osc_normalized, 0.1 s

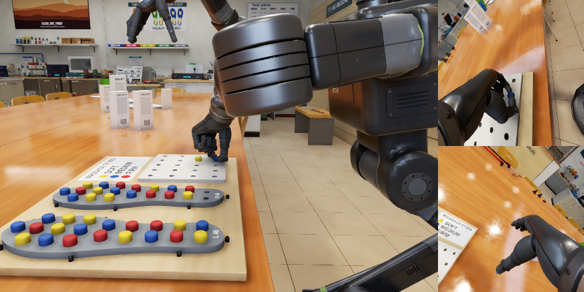R 582 -118 323, 0 0 -100, 100 0 0, 96, tips 15 -12 123, 21 106 124, 4 106 125, -13 107 122, -28 104 102. L 399 21 17, 0 0 -100, -54 84 0, 4, tips 18 -33 106, 18 -60 108, 6 -44 64, -10 -41 57, -22 -41 52. Camera 346 770 230, 6 -97 -22, -100 -6 1

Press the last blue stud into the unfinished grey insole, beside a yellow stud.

[0.000, 0.000, 0.000, 0.000, 0.000, 0.000, -1.00, 0.000, 0.000, 0.000, 0.000, 0.000, 0.000, 0.000, 0.000, 0.000, 0.000, 0.000, 0.000, 0.000, 0.000, 0.000, 0.000, 0.000, 0.003, 0.000, 0.000, 0.000, 1.00, 0.000, 0.000, 0.000, 0.000, 0.000, 0.000, 0.000, 0.000, 0.000, 0.000, 0.000, 0.000, 0.000, 0.000, 0.000]
